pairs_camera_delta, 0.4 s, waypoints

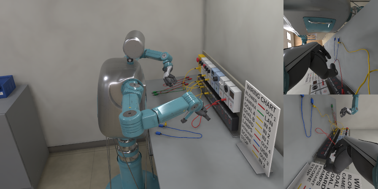R 334 110 1295, 73 58 35, -9 -43 90, 12, tips 18 28 107, 18 66 108, 6 44 74. L 227 -62 1787, 60 80 -6, 59 -40 70, 11, tips 18 -28 106, 17 -66 108, 7 -43 74. Base. Camera 921, -9 -89 -44

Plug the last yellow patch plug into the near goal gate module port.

R: thumb thumb_x=+0 thumb_y=-1 thumb_z=+1 index index_x=+0 index_y=+0 index_z=+0 middle middle_x=+0 middle_y=+0 middle_z=+0 | L: position x=-36 y=+77 z=-73 rotation rx=+2.3 ry=+22.5 rz=+10.8 grip=+1 thumb thumb_x=+0 thumb_y=+0 thumb_z=+0 index index_x=+0 index_y=+0 index_z=+0 middle middle_x=+0 middle_y=+0 middle_z=+0
